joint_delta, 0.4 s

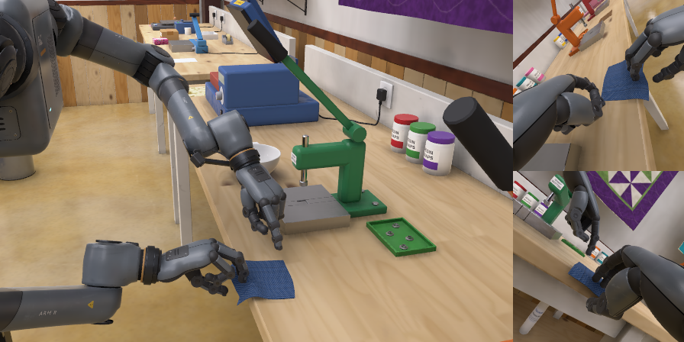R joints -28 40 -37 109 -91 -44 120, 405 -194 -2, 68 -7 -73, 73 -7 68, 28, tips 17 25 123, 26 69 125, 6 69 125, -13 40 67. L joints 57 38 -84 105 41 -35 29, 491 -99 33, 5 -10 -99, -42 90 -11, 0, tips 35 -77 94, 30 -110 120, 6 -40 65, -13 -37 60. Torso joints 768. Camera 257 -935 524, 24 89 -38, 97 -26 0

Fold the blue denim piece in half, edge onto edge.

R503498501495506505496499t500500500i500497500m500502501r500500500 L493492497485496508496500t500500501i500500500m500500500r500500500
